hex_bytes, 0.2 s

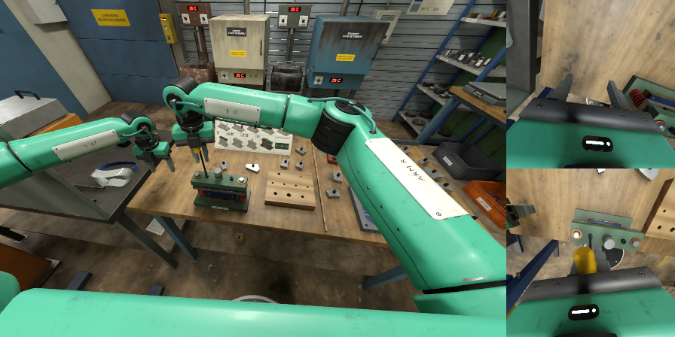R -170 380 415, 0 100 -1, 98 0 19, 19. L -366 495 476, 0 100 0, 100 0 3, 68. Base. Head 3 46. Camera 610, 0 72 70, 100 0 0

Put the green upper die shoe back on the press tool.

8038048017F6814D3AE5B800800800800800800620800800800800800
